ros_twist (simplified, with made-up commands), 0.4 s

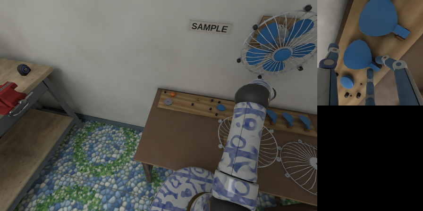R 659 -226 798, 26 0 -97, -97 1 -26, 73, tips 0 -87 146, 20 12 147, -20 11 147. Base. Camera 14 168 1548, 61 14 -78, 23 -97 0

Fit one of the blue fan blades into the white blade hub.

twist: {linear: {x: 0.000, y: 0.000, z: -0.002}, angular: {x: 0.00, y: 0.00, z: 0.00}}
gripper: {position: 0.067}
thumb: {thumb_x: 0.000, thumb_y: 0.000, thumb_z: 0.000}
index: {index_x: -0.017, index_y: -0.011, index_z: 0.000}
middle: {middle_x: 0.017, middle_y: -0.010, middle_z: 0.000}
cmd_vel: {linear: {x: 0.000, y: 0.000}, angular: {z: 0.000}}
